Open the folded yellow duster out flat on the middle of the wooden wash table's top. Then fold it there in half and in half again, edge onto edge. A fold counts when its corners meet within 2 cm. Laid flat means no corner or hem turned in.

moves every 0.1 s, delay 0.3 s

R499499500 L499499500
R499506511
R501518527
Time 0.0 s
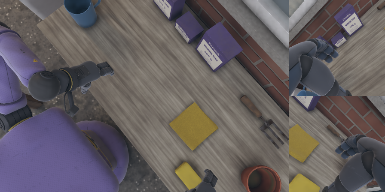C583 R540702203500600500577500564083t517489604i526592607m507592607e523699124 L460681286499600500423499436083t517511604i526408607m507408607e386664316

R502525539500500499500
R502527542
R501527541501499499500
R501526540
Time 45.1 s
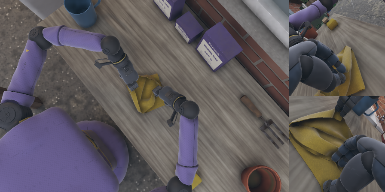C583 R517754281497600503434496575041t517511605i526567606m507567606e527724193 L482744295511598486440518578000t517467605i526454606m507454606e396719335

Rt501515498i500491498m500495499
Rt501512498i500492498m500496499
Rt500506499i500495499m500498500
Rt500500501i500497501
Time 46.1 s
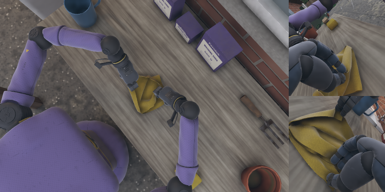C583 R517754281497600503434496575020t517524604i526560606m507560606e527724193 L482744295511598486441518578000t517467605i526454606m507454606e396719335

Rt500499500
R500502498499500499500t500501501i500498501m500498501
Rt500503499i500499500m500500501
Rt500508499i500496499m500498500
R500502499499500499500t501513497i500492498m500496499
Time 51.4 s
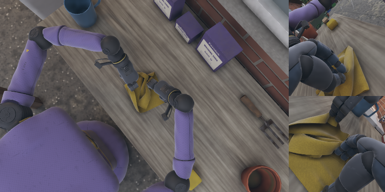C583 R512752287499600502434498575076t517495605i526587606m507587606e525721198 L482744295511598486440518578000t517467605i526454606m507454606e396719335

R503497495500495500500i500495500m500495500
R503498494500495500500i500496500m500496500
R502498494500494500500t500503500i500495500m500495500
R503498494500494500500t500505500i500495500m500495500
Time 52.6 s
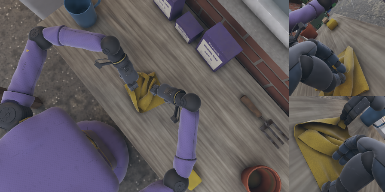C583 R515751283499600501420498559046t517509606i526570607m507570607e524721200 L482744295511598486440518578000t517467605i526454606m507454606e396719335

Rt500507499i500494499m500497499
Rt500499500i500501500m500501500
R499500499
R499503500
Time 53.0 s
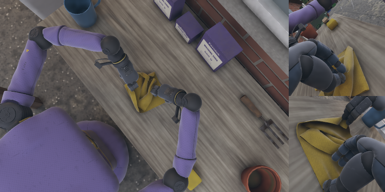C583 R516752282498600501419498559037t517514605i526567606m507567606e524721200 L482744295511598486440518578000t517467605i526454606m507454606e396719335

R499505501
R500506501
R500505500
hold
hold
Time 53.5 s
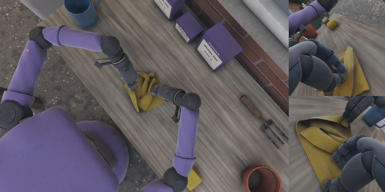C583 R516754283498600501419498559042t517511606i526569607m507569607e523722201 L482744295511598486440518578000t517467605i526454606m507454606e396719335

Rt500505500i500495500m500495500
Rt500502500i500497500m500497500
Rt500506499i500497499
Rt500510499i500495499m500498500
Rt500512498i500494498m500497499
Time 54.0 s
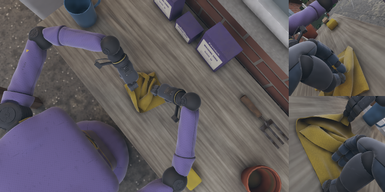C583 R516754283499600501419498559039t517512606i526566607m507566607e523722201 L482744295511598486440518578000t517467605i526454606m507454606e396719335

Rt500510499i500493499
Rt500508499i500494499m500497500
Rt500506499i500495499m500498500
Rt500505499i500494499m500498500
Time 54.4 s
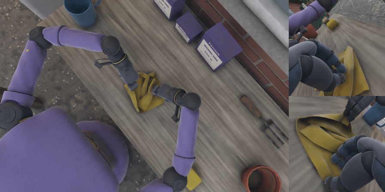C583 R516755283499600501419498559025t517521604i526562606m507562606e523723201 L482744295511598486440518578000t517467605i526454606m507454606e396719335

Rt500504500m500498500
Rt500503500i500495499m500498500
Rt500503500i500495499m500498500
Rt500503499
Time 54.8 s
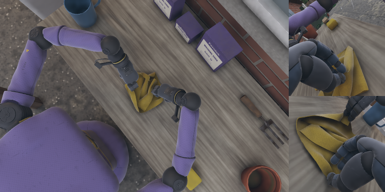C583 R516755283499600501419498559015t517527604i526558605m507558605e523723201 L482744295511598486440518578000t517467605i526454606m507454606e396719335

Rt500504499i500496499m500499500
Rt501504499i500496499m500499500
hold
Rt500503500i500496500m500499501
R499499499
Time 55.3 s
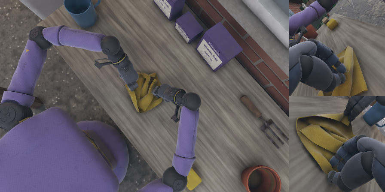C583 R516755283499600501419498559008t517531603i526554605m507554605e523723201 L482744295511598486440518578000t517467605i526454606m507454606e396719335

Rt500502500i500496500m500499501
Rt500503500i500495499m500499500
Rm500499500
Rt500503499m500499500
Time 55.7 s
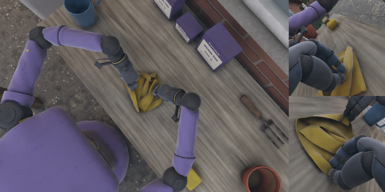C583 R516755283498600501419498559002t518534603i526551605m507551605e523723201 L482744295511598486440518578000t517467605i526454606m507454606e396719335

Rt500503499i500496499m500499500
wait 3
R499498499
R499497499
R500496498
R500496498
R500495498
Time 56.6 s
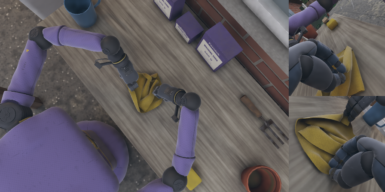C583 R516755284498600501419498559000t518536603i526549605m507549605e523723201 L482744295511598486440518578000t517467605i526454606m507454606e396719335

R500493497t500502500
R501490496
R502487494i500497499e501491500
R503484493
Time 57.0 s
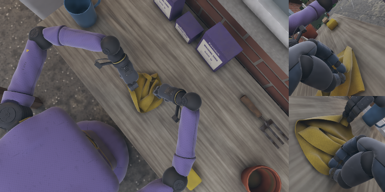C583 R516753283498600501419498559000t518536603i526549605m507549605e523722201 L482744295511598486441518578000t517467605i526454606m507454606e396719335

R504482492t500503499i500496499m500499500
R502486493
R501493496
hold
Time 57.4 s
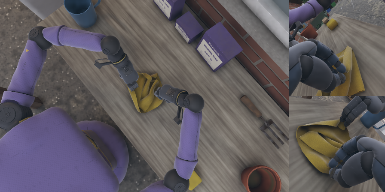C583 R518747281498600501419498559000t517536603i526548605m507548605e524718199 L482744295511598486440518578000t517467605i526454606m507454606e396719335

hold
R498492496500507500500 L498493500501495500500
R497485493500514500500 L497487501501490501500
R497481491500517500500 L495483501501488501500
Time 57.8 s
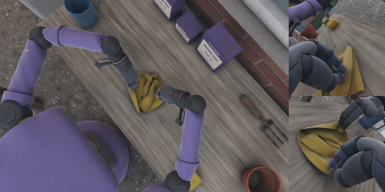C583 R518745280498600501419498559000t518536603i526547605m507548605e525718199 L482744295511598486440518578000t517467605i526454606m507454606e396719335

R496481491500517500500 L495484501501488501500e490486502
R496481491500517500500 L495483502501487501500
R496481490500518500500e506487482 L495482502500487501500
R495480490500518500500 L495481502500487500500
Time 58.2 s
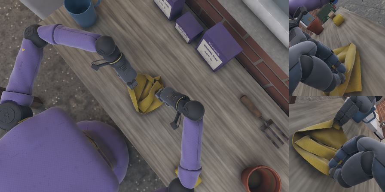C583 R517739277499600501435498576000t518536603i526547605m507547605e529715191 L481738296511599489428516568000t517467605i526454606m507454606e392714336

R494480490500517500500 L494481501501487500500
R494480489500517500500 L493481501501486501500
R495478489501517500500 L492480501500486501500
R494477488501517500500 L490478501500486501500
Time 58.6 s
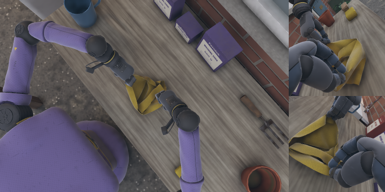C583 R515731273499600501457498590000t518536603i526547605m507547605e531709182 L479731298512599492416515552000t517467605i526454606m507454606e387708336

R492477487500517500500 L489477501501485501500
R492476486500518500500e499481487 L489476500501485501500t500494498
R491476486500518500500e497478489 L488476500500484501500
R491475486500517500500 L487476499500484501500
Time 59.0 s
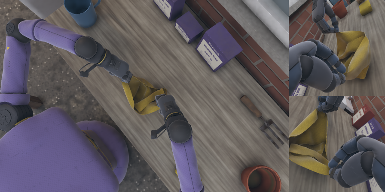C583 R512722268500600502481498598000t518536603i526547605m507547605e532702176 L475722299512599496406513533000t517467605i526454606m507454606e383702336

R490475486500517500500 L486475498500485501500
R489475485501517500500 L486474497500485501500
R489474485501517500500 L486474496500484501500e494479493
R488474485500517500500 L487474494501484501500e497478492
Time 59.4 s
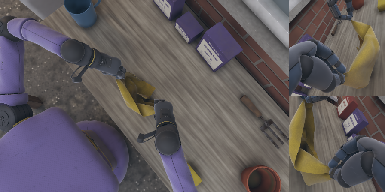C583 R508710262501600503511497599000t518536603i526547605m507547605e530693171 L469710299511599499401511507000t517467605i526454606m507454606e379695334

R487474485500517500500 L487474494501485500500
R485473485501517500500 L487474493500486500500
R484473484500517500500 L486473492500486500500
R483473483500517500500e485474498 L485472490500485499500
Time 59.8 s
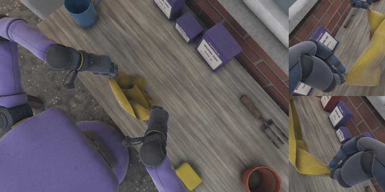C583 R504701256501600503533497594000t518536603i526547605m507547605e527684169 L464701297511599502402511486000t517467605i526455606m507454606e376686331

R483472483500518499500 L484472488500485499500
R482471482500518499500 L483472487501486499500
R481471482500517500500 L483472488501486499500
R480471481501517500500 L483472487501486499500
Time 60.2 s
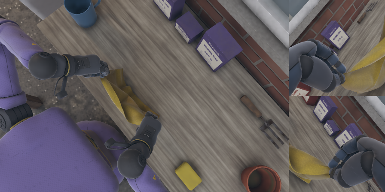C583 R497689250503600503557496582000t518536603i526547605m507547605e520673167 L458689293511599504407512465000t517467605i526455606m507454606e376678327

R480473482501516499500 L483473486501487499500e498477483
R487483488500510499500 L489483490501492499500
R495493495 L496493496500497500500
hold
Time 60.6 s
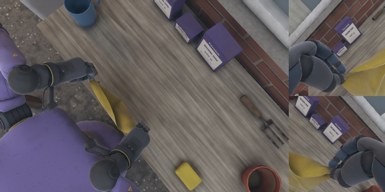C583 R489678242504600504576495565000t518536603i526547605m507547605e511662167 L450678288512599507417514447000t517467605i526455606m507455606e375668320

L500499500500500500500
hold
hold
hold
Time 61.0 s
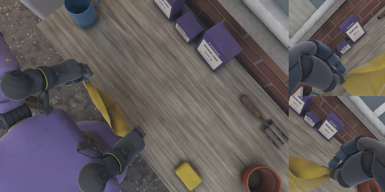C583 R488676241504600503578495563000t518536603i526547605m507547605e510661167 L450676288511599508418514444000t517467605i526455606m507455606e375667319

hold
hold
hold
hold
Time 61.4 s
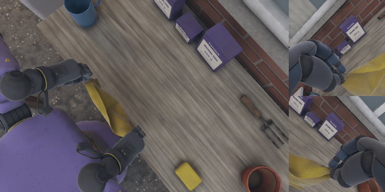C583 R487676241504600503577495563000t518536603i526547605m507547605e510661167 L450676288512599508418514444000t517467605i526455606m507455606e375666319

hold
hold
hold
hold
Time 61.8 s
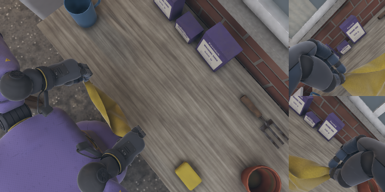C583 R487676241504600503577495563000t518536603i526547605m507547605e510661167 L450676288512599508418514444000t517467605i526455606m507455606e375667319

hold
hold
hold
hold
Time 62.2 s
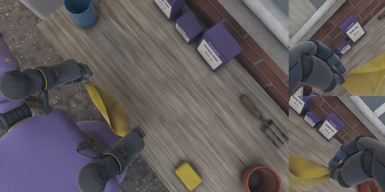C583 R487676241504600503577495563000t518536603i526547605m507547605e510661167 L450676288512599508418514444000t517467605i526455606m507455606e375667319

hold
hold
hold
hold
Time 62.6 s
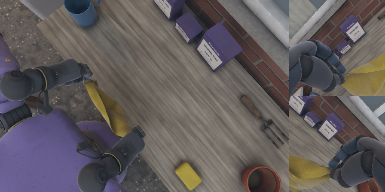C583 R487676241504600503577495563000t518536603i526547605m507547605e510661167 L450676288512599508418514444000t517467605i526455606m507455606e375667319

hold
hold
hold
hold
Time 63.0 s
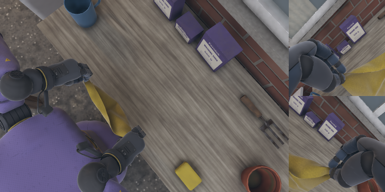C583 R487676241504600503577495563000t518536603i526547605m507547605e510661167 L450676288512599508418514444000t517467605i526455606m507455606e375667319

hold
hold
hold
hold
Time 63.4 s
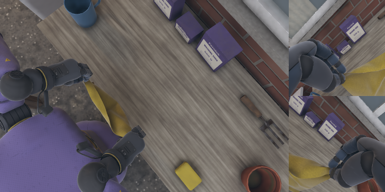C583 R487676241504600503577495563000t518536603i526547605m507547605e510661167 L450676288512599508418514444000t517467605i526455606m507455606e375667319

hold
hold
hold
hold
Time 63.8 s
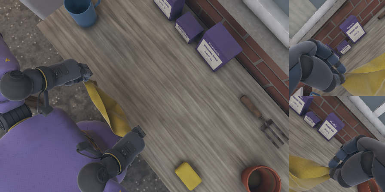C583 R487676241504600503577495563000t518536603i526547605m507547605e510661167 L450676288512599508418514444000t517467605i526455606m507455606e375667319

hold
hold
hold
hold
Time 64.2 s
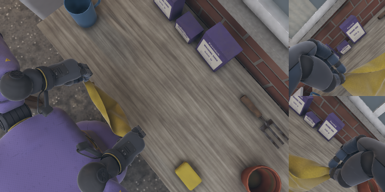C583 R487676241504600503577495563000t518536603i526547605m507547605e510661167 L450676288512599508418514444000t517467605i526455606m507455606e375667319

hold
hold
hold
hold
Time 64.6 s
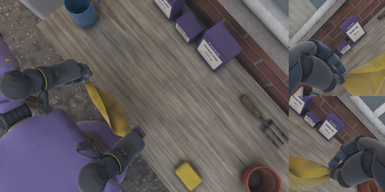C583 R487676241504600503577495563000t518536603i526547605m507547605e510661167 L450676288512599508418514444000t517467605i526455606m507455606e375667319

hold
hold
hold
hold
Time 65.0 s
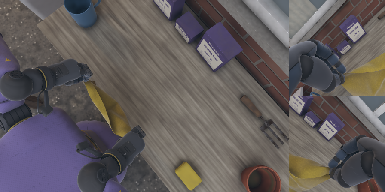C583 R487676241504600503577495563000t518536603i526547605m507547605e510661167 L450676288512599508418514444000t517467605i526455606m507455606e375667319

R503510501 L502511502500498500500
R507522503 L504522506500497500500
R513525506500501500500 L509524511500496500500
R517520509500502500500 L513520514500495500500
R521518514500503500500e508510504 L518517517500496500500
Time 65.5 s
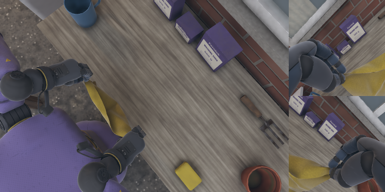C583 R488679242505600503577495563000t518536603i526547605m507547605e512663167 L450680288512599508419514443000t517467605i526455606m507455606e375668320

R524517517500503500500 L522516519501497499500
R525516520500503500500 L524516521e511510506
R526516521501503500500 L525516521502500498500e510510506
R526518520501503500500 L525518521503500497500e509512508
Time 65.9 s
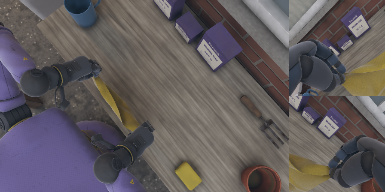C583 R497689247504600503579495560000t518536603i526547605m507547605e516667169 L457689295511599509423514438000t517467605i526455606m507455606e379673323

R525521519500503500500 L524520520503500496500
R523525519500503500500 L524525519503500496500
R523528519500503499500 L523528519503500496500
R523530519500502499500 L522530518503500495500
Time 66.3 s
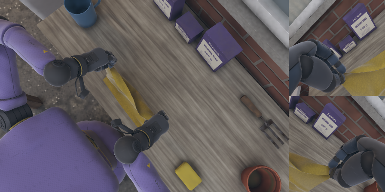C583 R509697256504600503582495557000t518536603i526547605m507547605e519673174 L468697305514598512424518438000t517467605i526455606m507455606e383677326

R523530519501502500500 L522530518503500495500
R523530518501503500500e505516513 L522529518504500496500e511516506
R522529518500503500500 L522529517504500496500e512514504
R522529518500502499500 L521529517503500495500
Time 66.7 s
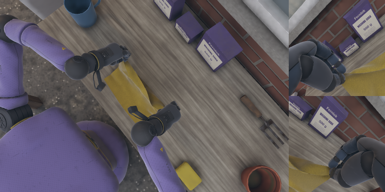C583 R519710265504600502584495554000t518536603i526547605m507547605e522680180 L479710314520597516425526439000t517467605i526455606m507455606e387685330

R523530518501502499500 L522529518503500495500
R522530518501502500500 L522529518504500495500
R522529518500502500500 L522529517504500495500
R521528517500503500500 L521528517503500496500
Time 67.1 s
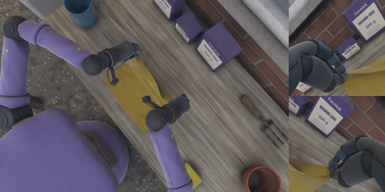C583 R530723273505600502586495550000t518536603i526547605m507547605e524687186 L489723322526594521427533440000t517467605i526455606m507455606e392692332

R521526517e497516518 L520526516503500497500e515516500
R520523516501502499500 L519524515e514514499
R519520515501502499500 L518521514e516515498
R517519514500503500500 L517520514e516513497
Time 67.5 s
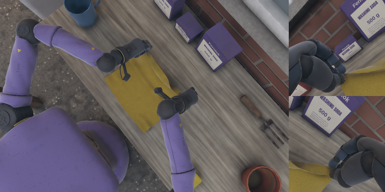C583 R539736281504600502588496547000t518536603i526547605m507547605e524695193 L499736330531591525429540442000t517467605i526455606m507455606e398700332

R517516514500503500500 L517518513499500501500
R515513512 L514515512497500502500
R512512509 L511514509496500504500
R508509506 L508511507494500508500
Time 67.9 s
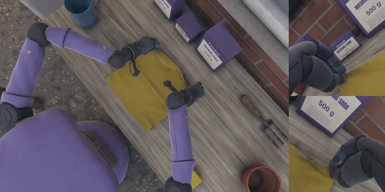C583 R548746288504600502590495544000t518536603i526547605m507547605e521701201 L507746337532591526429541442000t517467605i526455606m507455606e404705331

R505506504501501500500 L507509504492500510500
R502503501 L504503502494500507500
R500500499
R499498499500500499500
